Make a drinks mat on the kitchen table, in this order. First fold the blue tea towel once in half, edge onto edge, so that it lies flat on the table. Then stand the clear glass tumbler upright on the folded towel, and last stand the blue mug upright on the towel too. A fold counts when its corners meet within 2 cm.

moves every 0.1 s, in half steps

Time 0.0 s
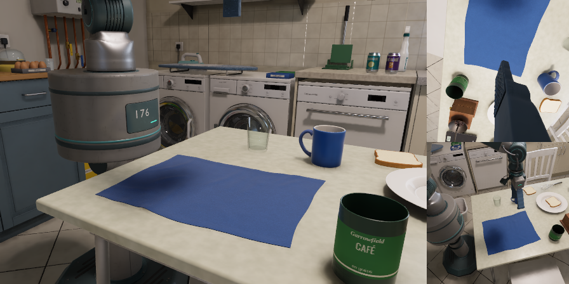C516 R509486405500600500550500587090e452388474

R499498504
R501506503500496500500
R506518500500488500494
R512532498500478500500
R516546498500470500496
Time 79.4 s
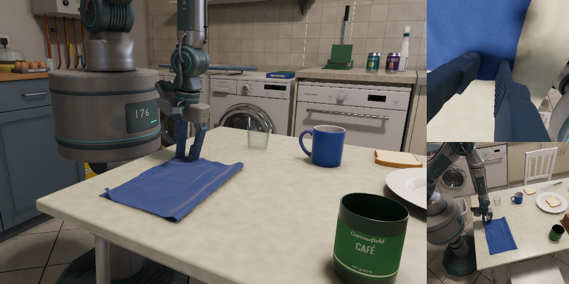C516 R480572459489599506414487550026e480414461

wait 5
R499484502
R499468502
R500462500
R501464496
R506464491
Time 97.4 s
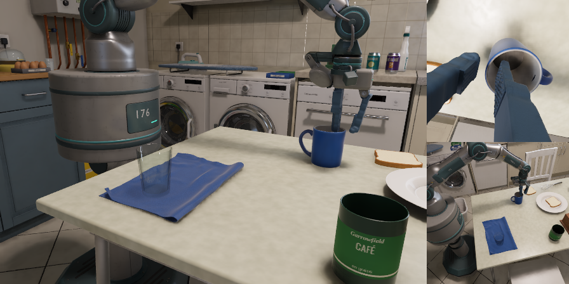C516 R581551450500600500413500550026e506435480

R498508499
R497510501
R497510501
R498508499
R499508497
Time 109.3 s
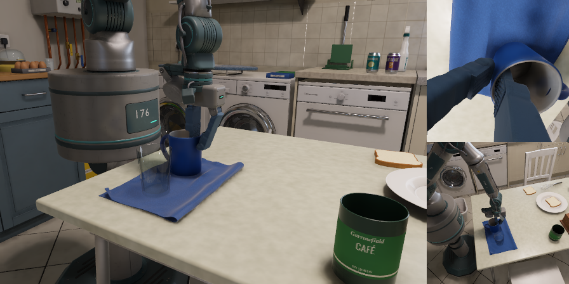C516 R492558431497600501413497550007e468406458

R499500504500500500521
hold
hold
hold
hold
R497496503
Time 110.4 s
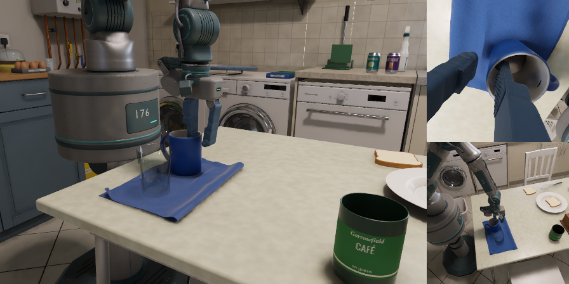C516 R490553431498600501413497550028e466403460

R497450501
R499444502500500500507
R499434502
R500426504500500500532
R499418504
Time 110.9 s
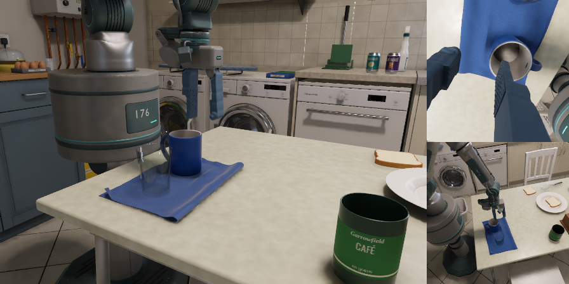C516 R490536432498600501413498550059e458393469

R499412504502500501536
R499410504
R499414504500500500516
R499424502
R501438503
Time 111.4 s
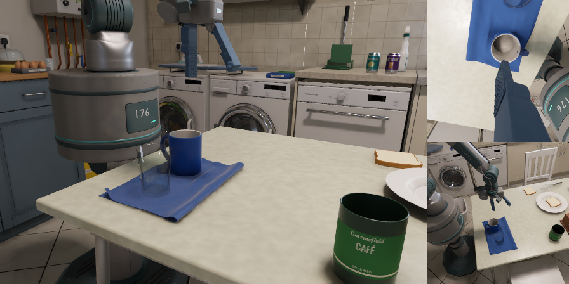C516 R490514432498600501413498550090e447383482

R501466503
R499488502
hold
hold
hold
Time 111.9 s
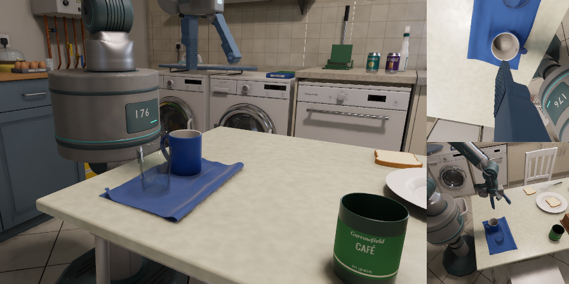C516 R490511432498600501413498550090e446382484

hold
hold
hold
hold
hold
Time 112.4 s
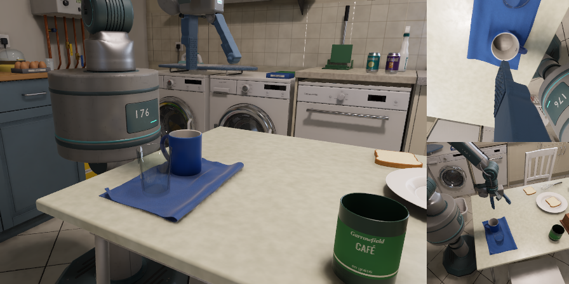C516 R490511432498600501413498550090e446382484

hold
R499498502
done
